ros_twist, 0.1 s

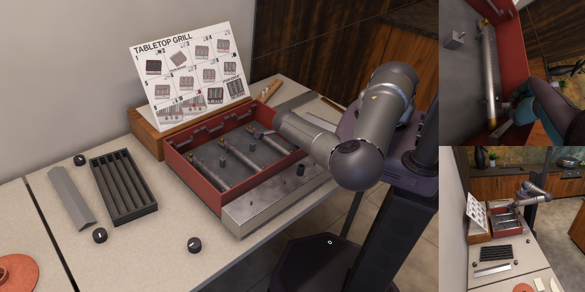R 270 -31 75, -39 -22 -89, 39 -92 5, 2, tips 15 35 123, 16 59 124, 7 44 68, -10 42 60, -22 41 54. Base. Camera 57 907 833, 39 -67 -64, -86 -51 1

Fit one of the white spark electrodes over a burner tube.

twist: {linear: {x: -0.002, y: 0.002, z: -0.007}, angular: {x: 0.00, y: 0.00, z: 0.00}}
gripper: {position: 0.000}
thumb: {thumb_x: 0.000, thumb_y: 0.000, thumb_z: 0.000}
index: {index_x: 0.000, index_y: 0.000, index_z: 0.000}
middle: {middle_x: 0.000, middle_y: 0.000, middle_z: 0.000}
ring: {ring_x: 0.000, ring_y: 0.000, ring_z: 0.000}
little: {little_x: 0.000, little_y: 0.000, little_z: 0.000}
cmd_vel: {linear: {x: 0.000, y: 0.000}, angular: {z: 0.00}}
